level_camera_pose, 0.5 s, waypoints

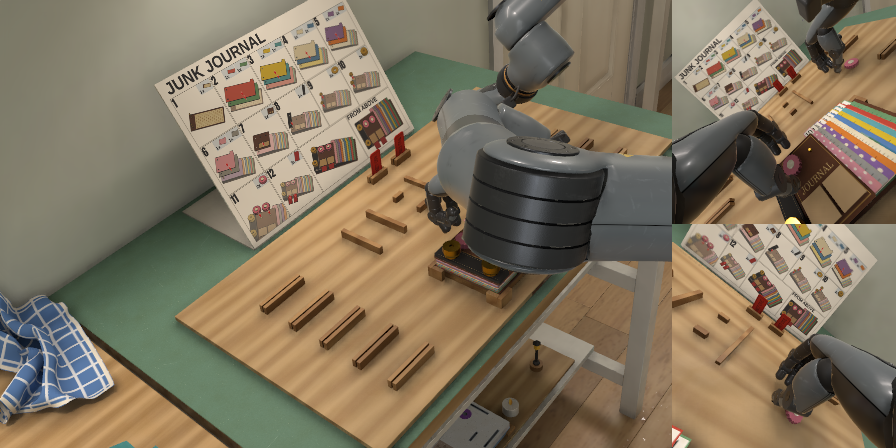R 141 734 1110, -1 100 0, -72 -1 69, 14, tips 17 31 124, 25 62 124, 6 62 124, -13 40 67. L 87 705 872, 0 100 0, 62 0 -79, 42, tips 16 -17 124, 26 -75 125, 6 -76 125, -13 -40 67. Base. Camera 1581, -9 61 79, 99 14 0
R535684528499600500428499569014t500500500i500500500m500500500r500500500 L522676468500600500562500421042t500500500i500500500m500500500r500500500 B500500500

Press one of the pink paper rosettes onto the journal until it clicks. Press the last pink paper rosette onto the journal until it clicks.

R535684528499600500427499568014 L522680468500600500562500421042r500501500
